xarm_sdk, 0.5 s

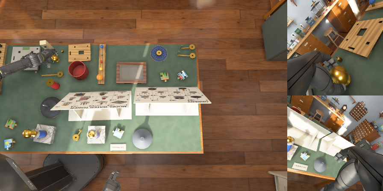R 400 -324 1197, 0 0 -100, 93 36 0, 72, tips 13 -4 105, 20 81 106, 6 82 105, -8 34 55, -18 33 50. L 589 519 850, 0 0 -100, -88 -48 0, 41, tips 13 -13 104, 20 -67 105, 5 -67 105, -8 -34 50, -18 -34 44. Base. Camera 651 -281 2115, 14 14 -98, 70 -71 0
right.set_servo_cartesian([400.3, -324.2, 1197.2, 179.8, 0.1, 111.0])
right.set_gripper_position(763)
right.move_thumb(12.5, -3.5, 104.7)
right.move_index(20.4, 81.2, 105.6)
right.move_middle(5.6, 81.7, 105.1)
right.move_ring(-8.1, 34.3, 55.1)
right.move_little(-17.7, 32.7, 49.7)
left.set_servo_cartesian([588.6, 519.1, 849.7, -179.8, 0.2, -61.5])
left.set_gripper_position(437)
left.move_thumb(12.7, -13.1, 104.5)
left.move_index(20.3, -67.1, 105.2)
left.move_middle(5.3, -67.2, 104.9)
left.move_ring(-8.4, -33.9, 49.5)
left.move_little(-18.1, -33.8, 44.4)
base.move(0.0, 0.0, 0.0)

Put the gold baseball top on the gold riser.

right.set_servo_cartesian([400.2, -324.2, 1197.3, 179.8, 0.0, 110.9])
right.set_gripper_position(761)
right.move_thumb(12.4, -3.5, 104.7)
right.move_middle(5.6, 81.0, 105.1)
right.move_little(-17.5, 32.7, 49.8)
left.set_servo_cartesian([581.2, 478.8, 926.6, -180.0, 0.1, -73.0])
left.set_gripper_position(280)
left.move_thumb(14.0, -34.8, 99.5)
left.move_index(19.1, -55.7, 103.5)
left.move_middle(5.2, -56.2, 102.1)
left.move_ring(-8.4, -34.4, 48.0)
left.move_little(-18.1, -35.0, 43.2)
